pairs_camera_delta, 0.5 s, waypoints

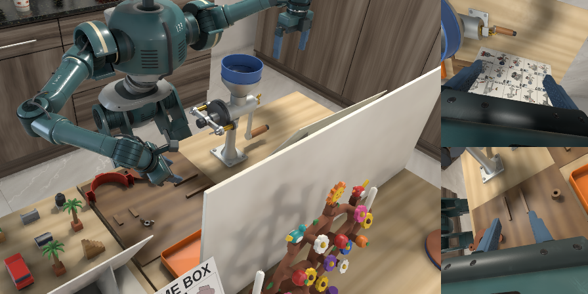R -134 68 1130, 40 26 88, 50 74 -45, 50. L 220 -309 1277, -7 78 62, 77 -35 54, 110. Base. Camera 1682, 7 -78 -62

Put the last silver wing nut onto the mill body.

R: position x=-42 y=+52 z=-22 rotation rx=-27.5 ry=-31.2 rz=-17.6 | L: position x=+0 y=+0 z=+0 | base forward=+0 left=+0 turn_left=+0.0
